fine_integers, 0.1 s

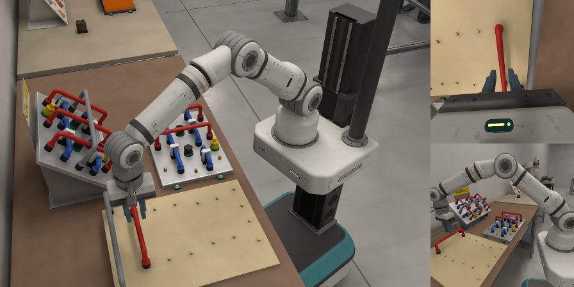R 717 57 97, -1 0 -100, 94 -35 -1, 26. Base. Camera 1025 784 978, -47 -60 -64, -79 62 0
71695,5678,9681,-25757,-17927,74,2649,0,0,0

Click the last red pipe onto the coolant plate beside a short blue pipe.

71718,5678,9449,-25725,-17932,79,2649,-4,-1,1
